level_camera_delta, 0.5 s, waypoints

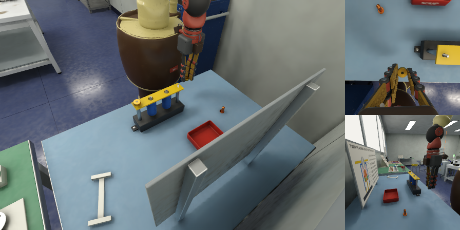R 78 446 598, -1 100 0, -78 -1 -63, 23. Camera 1377, 3 76 64, 100 -4 0

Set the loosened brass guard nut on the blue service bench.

R500559501500546500491
